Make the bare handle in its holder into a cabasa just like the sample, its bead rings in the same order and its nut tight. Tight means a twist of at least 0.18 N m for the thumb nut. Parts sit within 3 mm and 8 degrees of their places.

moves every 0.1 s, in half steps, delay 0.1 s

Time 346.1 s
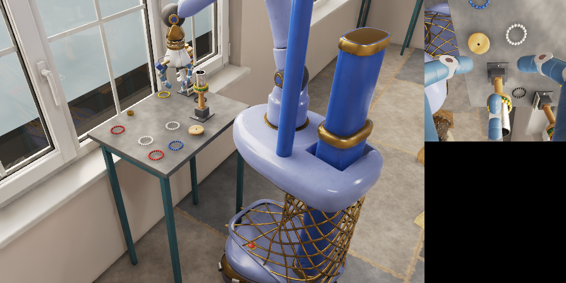C537 R463652533500600500461500592058t500462639i532518639m468518639e534556544

R463552441
R462552439
R463552441
R463550438
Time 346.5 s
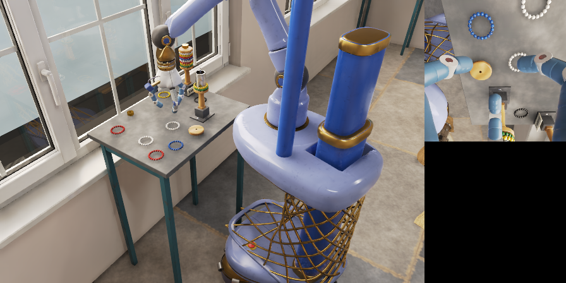C537 R455663519500600500461500592058t500462639i532518639m468518639e519563544

R463550438e435538489
R464550439e438542486
R466550446
R470550456
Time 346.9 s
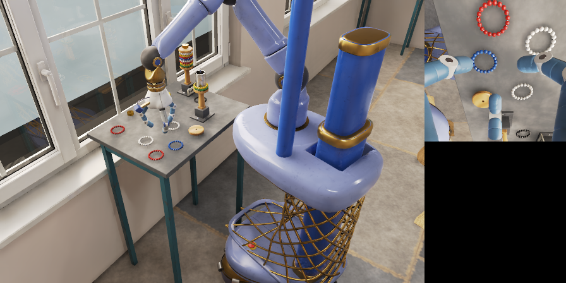C537 R448675506500600500461500592058t500462639i532518639m468518639e505572541

R476548468
R484548479
R490546487
R496538496
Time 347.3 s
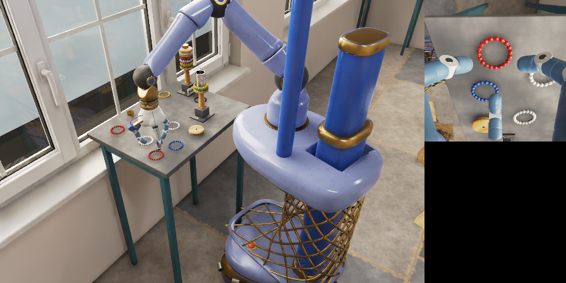C537 R443686499500600500461500592058t500462639i532518639m468518639e497579537

R499530499
R501522501
R500512500
R501504501
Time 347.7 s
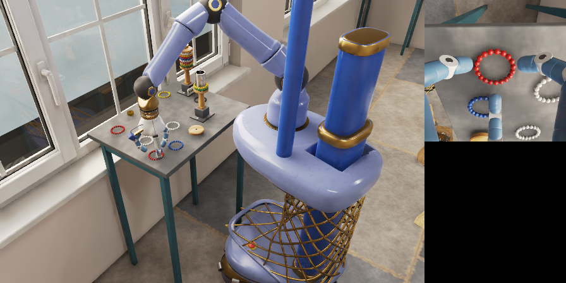C537 R443692499500600499460500592058t500462639i532518639m468518639e495581537

hold
hold
hold
R499504499
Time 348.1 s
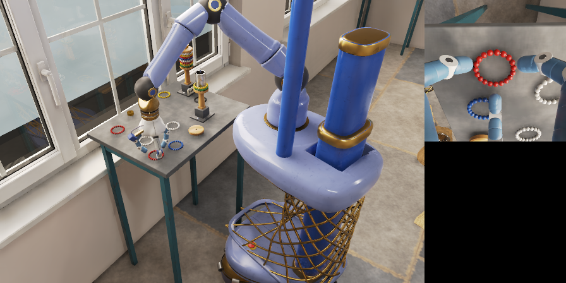C537 R443693499499600499460500592058t500462639i532518639m468518639e495581537

R499508499
R499510499
R500508500
R500506500
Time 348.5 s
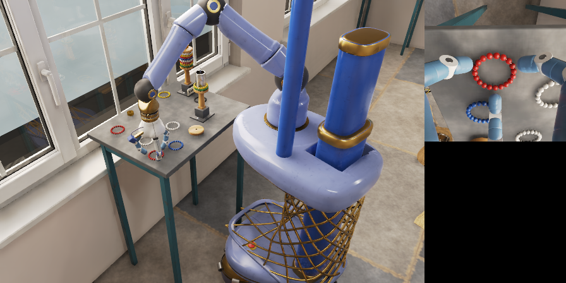C537 R442694499499600500460500592058t500462639i532518639m468518639e494582536

R500506500t500502498i498499497m502499497
R500506500t500503499i497499499m503499499
R500504500t500504499i495498499m505497499
R500504500t500502497i498499497m502499497
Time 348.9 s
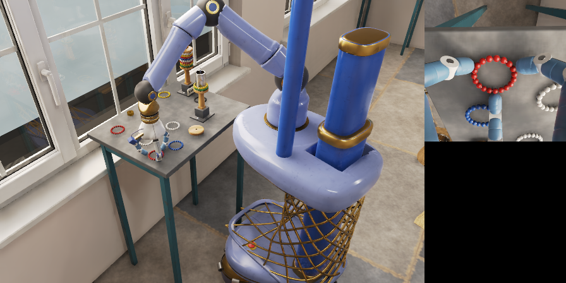C537 R442696499499600499460500592053t500465638i530517637m470518638e494582536

R500506500t500501500i498499499m502499499
R500506500t500503500i496498498m505497498
R500504500t500503501i497498500m504497500
hold
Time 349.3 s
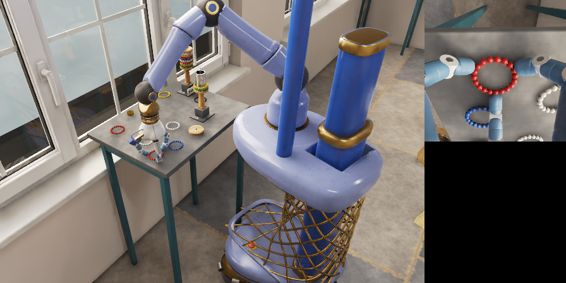C537 R442696498499600499460500592052t500465637i528517636m471517637e493583536

R499506501m504497499
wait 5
R499504501
R500502503
R501500501
R500498500
R500496500
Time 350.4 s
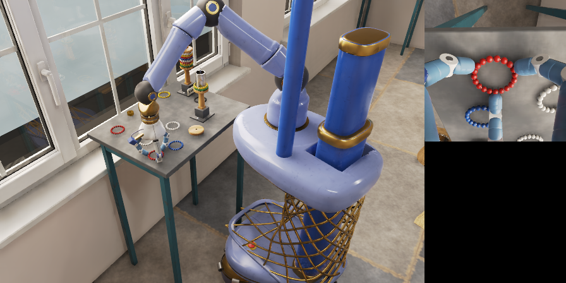C537 R442696499499600499460500592051t500465638i528516636m471517636e494582536

R500492500t500503499m503497499
R500490500t500504497i497498498m503497498e501498507
R500488500
hold
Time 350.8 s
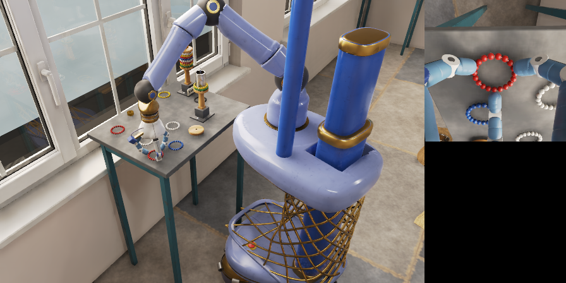C537 R442694499499600499460500592048t500467637i527516636m472515636e494582537

hold
hold
R501494499
R501490499
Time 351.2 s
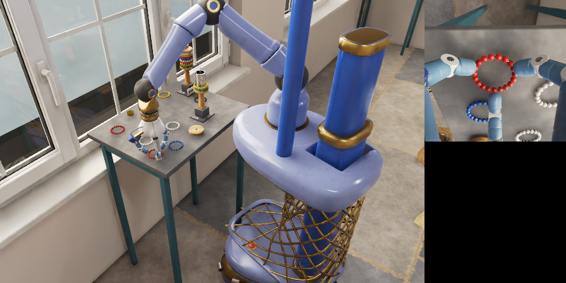C537 R442693498499600499460500592048t500467636i527516636m472515636e495581537

R500484500
R500476503
R503466506
R504462510
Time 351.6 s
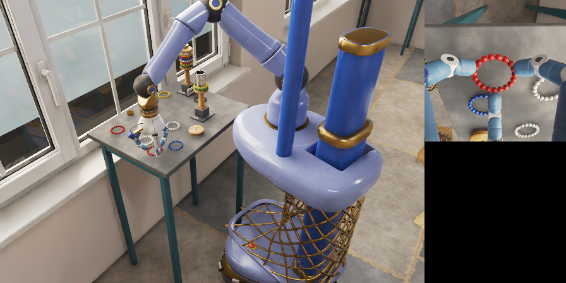C537 R443687499499600499460500592048t500467636i527516636m472515636e497579537

R509460517
R514458523499498499500
R520458531499496499500
R526460539501496499500
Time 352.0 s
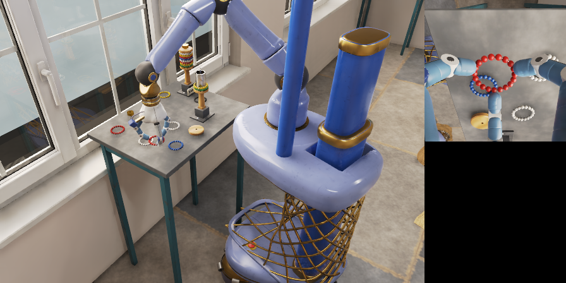C537 R445679504499600499459501591048t500467636i527516636m472515636e504573540

R528462542501496499500e544472524
R530462544501494499500
R528462545
R528462545499496499500
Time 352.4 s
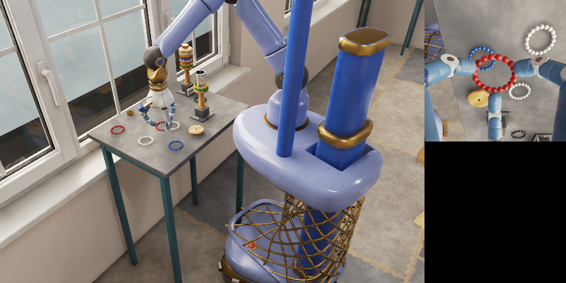C537 R452671514499600500456500590048t500467636i527516636m472515636e514566544

R528464545499494499500
R528464545
R530462544501496499500m503499499
R528462545501494499500e548480505
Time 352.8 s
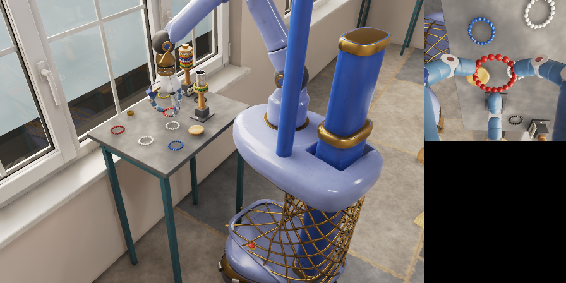C537 R458662523499600499452500588048t500467636i527516636m472515636e526560546

R528462545
R528462545499496499500i498497499
R527460541499496499500
R526456539501496499500
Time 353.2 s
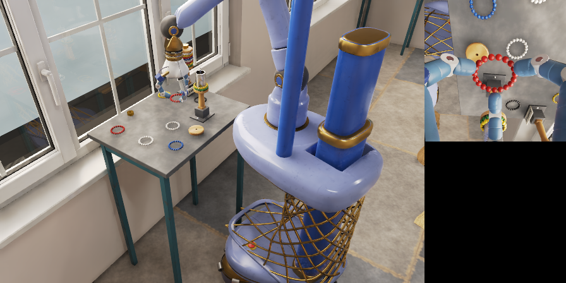C537 R464654533499600499449501586049t500467636i528516636m472516636e537556545

R524454538
R523454537
R523454537
R523456534
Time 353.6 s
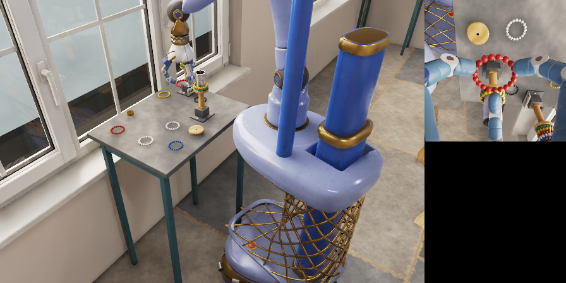C537 R469643541499600499448500586049t500467636i528515636m472516636e545552538

R521464535e524492479
R523474540
R526484542
R526492542
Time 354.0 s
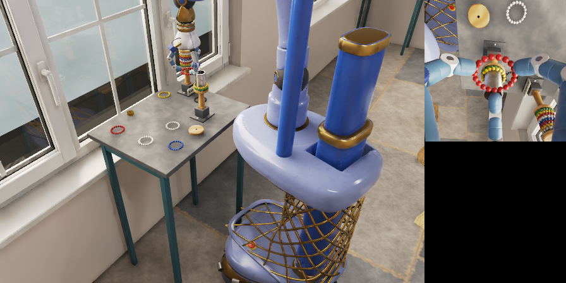C537 R475637551499600499448500586049t500467636i528515636m472516636e550550533

R527498544
R530502544
R526504539
R520508534
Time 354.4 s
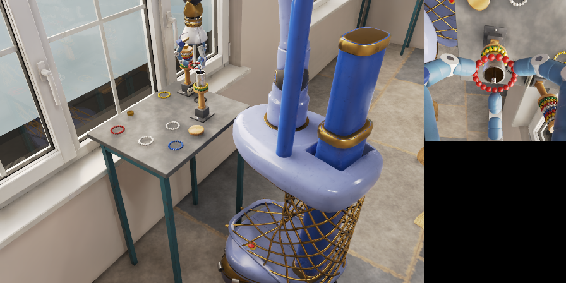C537 R480638559499600499449500586049t500467636i528515636m472516636e551549530

R516512527
R513516518
R507518510
R501520501500500500500
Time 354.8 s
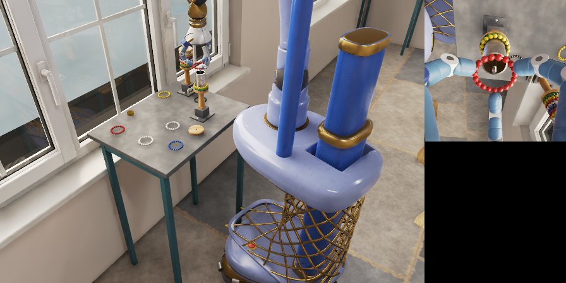C537 R483642564500600499449500586049t500467636i528515636m472516636e552550532

R499520499
R500516500
R500510500
R501506499
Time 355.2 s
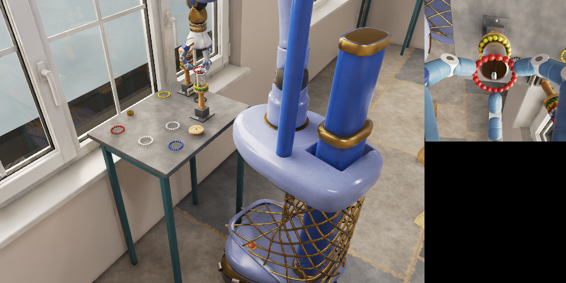C537 R483645563500600499449501586049t500467636i528515636m472516636e551550535

hold
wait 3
R500502500
R500504500
R500506500
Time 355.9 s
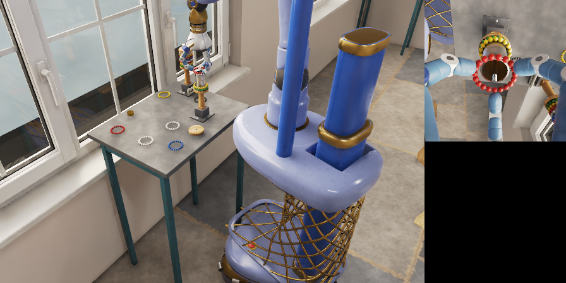C537 R483645563500600499449500586049t500467636i528515636m472516636e551550535

R500510500
R500512500
R500514500i497498498
R500516500
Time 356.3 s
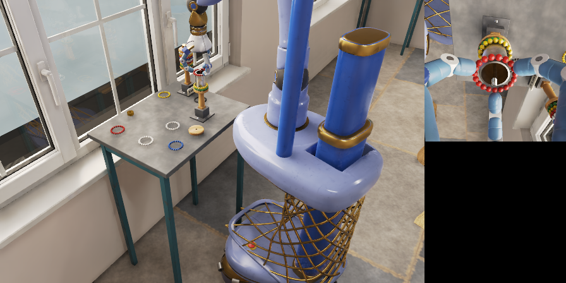C537 R483648563500600499448500586049t500467636i528515636m472516636e551551537

R500520500
R500522500
R499524499
R499524499
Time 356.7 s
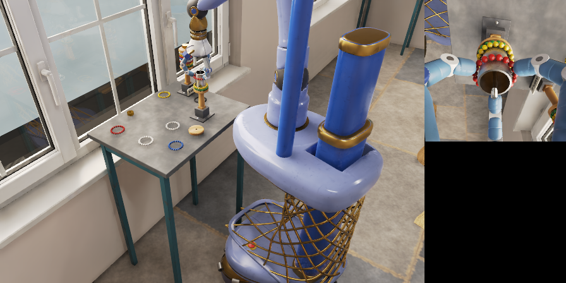C537 R483652563500600499449500586049t500467636i528516635m472516636e550552541

R501524499e497506523
R503520500
R501514501
R499510499
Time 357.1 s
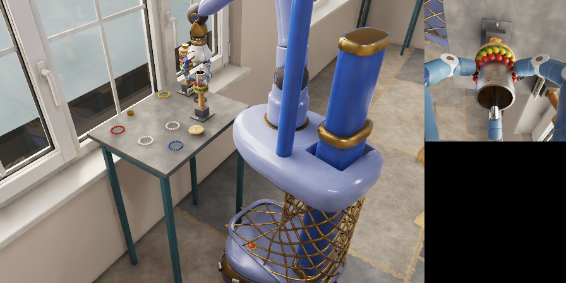C537 R483657563500600499448501586049t500467636i528516635m472516636e549553545

hold
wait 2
Rt500501499i498499499m502499499
Rt500501500i499500500m501500500
Rt500499500i501500501m499501501
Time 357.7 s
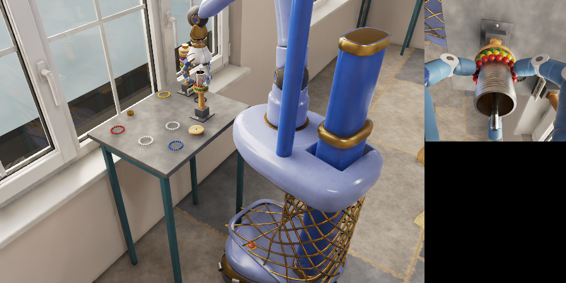C537 R483658563500600499448500586049t500467636i528516635m472516636e549553545

Rt500498503i502501503m498501503
Ri503501504m497501504
Rt500497503i503502503m498501502
Rt500498501m498501501
hold
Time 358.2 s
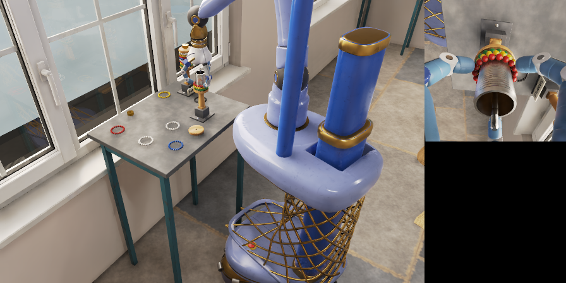C537 R483658563500600499448500586055t500464639i531517639m469517639e549553545

Ri501501500m499501500
Rm499501500
Rt500499500i501501500
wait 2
R499494501
R499488501
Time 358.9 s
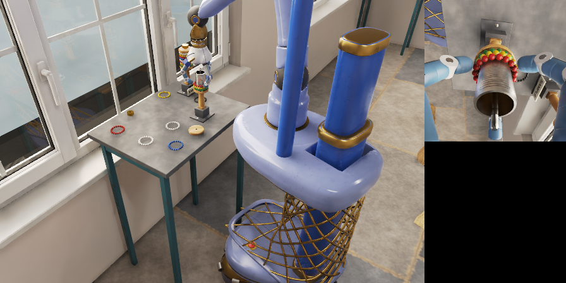C537 R483658563500600499448500586058t500463639i532518639m468518639e549553545

R500480500
R500472500
R501460499
R501452499m500500499
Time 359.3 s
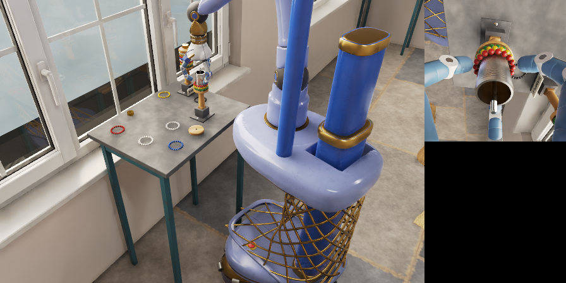C537 R483653563500600499449500586059t500463639i532519639m468518639e551551540

R497448497
R493450496
R486458492499502499500
R477466483499506499500
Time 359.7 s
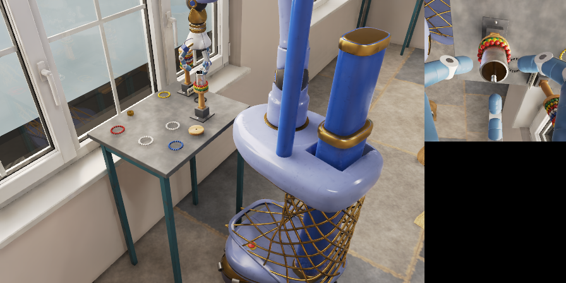C537 R481642562499600500449500586058t500463639i532519639m468518638e551550533

R463478475500508500500
R452488469500508500500
R445498465500510500500
R442508462500512500500
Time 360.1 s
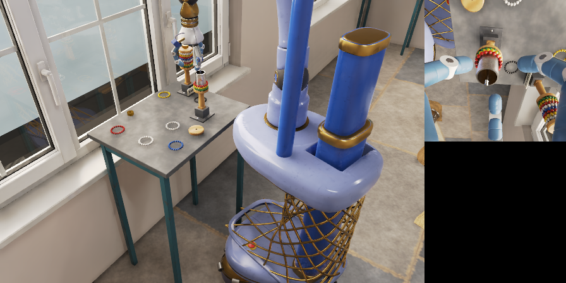C537 R473638556500600499454501589059t500463639i532519639m468518638e547552540

R442518462499510501500
R445528465499506501500e452524543
R453540470501504501500e452526537
R460552475501502501500
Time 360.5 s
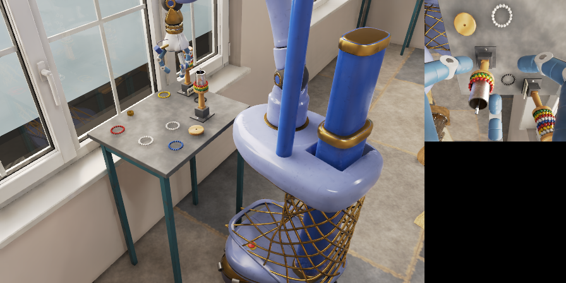C537 R459644548501600500460501592059t500463639i532519639m468518638e536557550

R470564479
R479574485
R487580490
R493584493
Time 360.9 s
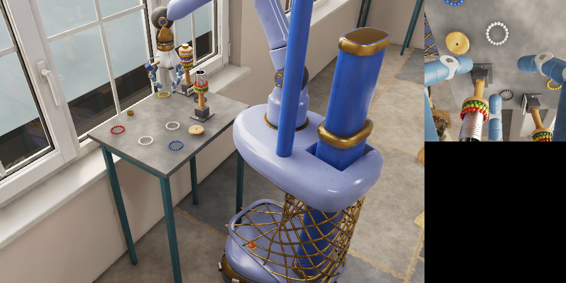C537 R454658544501600500461501592059t500463639i532519639m468518638e526563554

R499582496
R503580500e472528523
R503574503
R501568504
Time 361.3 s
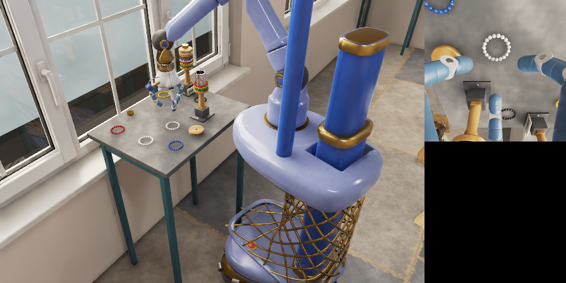C537 R454676543500600500460501592059t500463639i532519639m468518638e519570558

R500560503
R500552503
R500540503
R501530501
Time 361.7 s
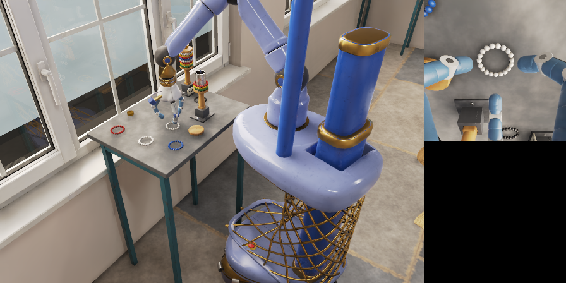C537 R454689544500600499460501592059t500463639i532519639m468518638e513575560

R501520499
R501512499
hold
hold
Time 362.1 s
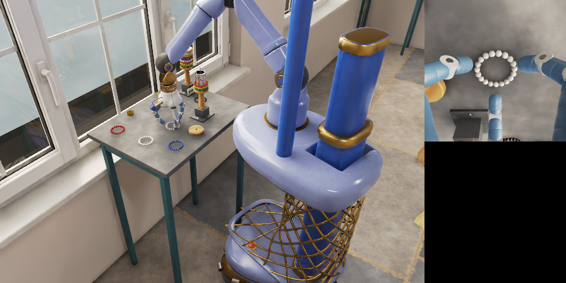C537 R454693544500600500460500592059t500463639i532519639m468518638e512576560

hold
hold
R499504501
R499510501
R500510500
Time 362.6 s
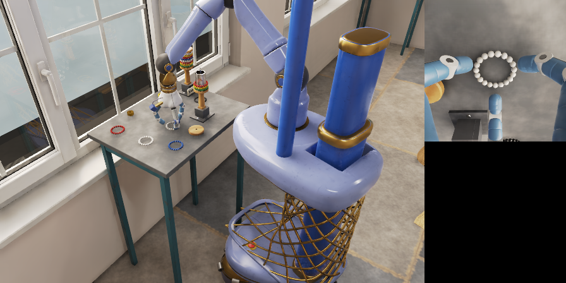C537 R454694544500600500460500592059t500463639i532519639m468518638e511576560

R503508500
R503508500
R500506500t500502498i498499497m502499498
R500506500t500503499i497498499m503498499
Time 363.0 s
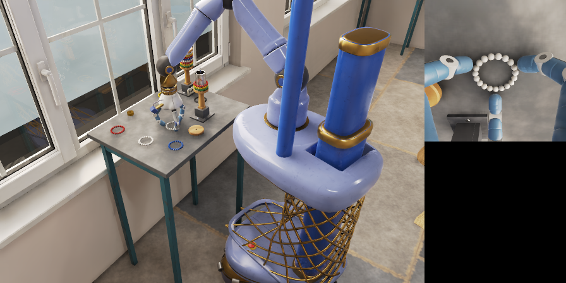C537 R454695544500600500460500592058t500463639i532518639m468518638e511577560

R500506500t500504499i495497499m505497499
R500506500t500502497i498499497m502499497
R499506501t500501500i498499499m502499499
R499508501t500503500i496498498m504498498
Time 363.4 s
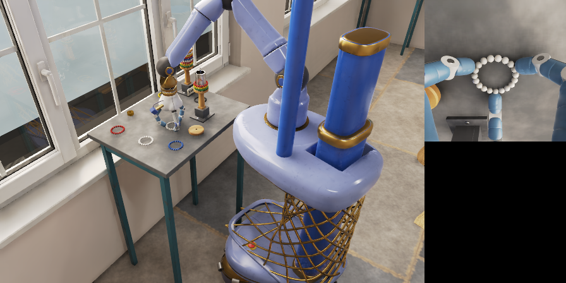C537 R454696544500600499460500592053t500465636i530517636m471517636e510578561

hold
Rt500503500i495497498m505497498
Rt500503499
hold
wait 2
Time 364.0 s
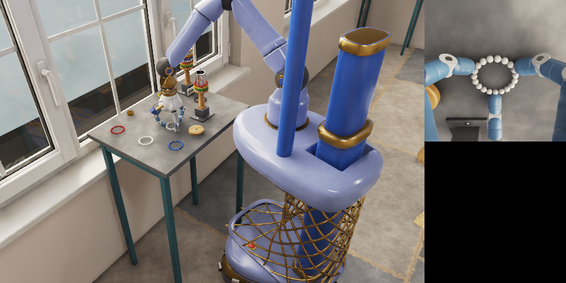C537 R454696544500600499460501592051t500465636i529516636m471516635e510578561

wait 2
R499502501
R499500501
R500498500
R500494500
R500492500
R500490500t500504498i497498498m503498498
R501488501e509498506
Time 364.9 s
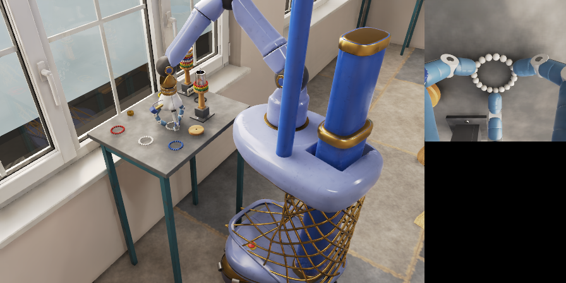C537 R454695544500600500460500592048t500467636i527515635m473515635e511577560

R501492501
Rt500503499
hold
hold
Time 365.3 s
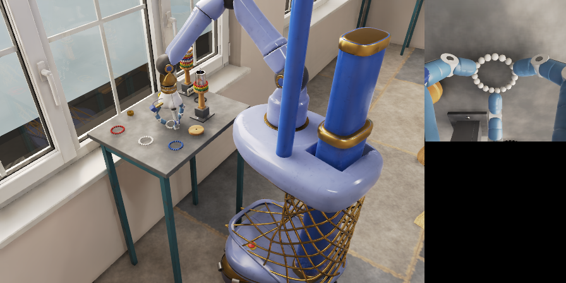C537 R454694545500600500460500592048t500467636i528515635m473516634e512577561

R500494500
R500490500
R500484500
R500476500
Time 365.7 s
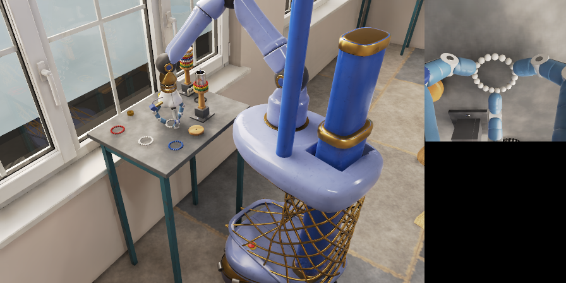C537 R454692545500600500460500592048t500467636i528515635m473516634e513576561

R500466500
R501458499
R501450501500498500500
R503444503499496499500
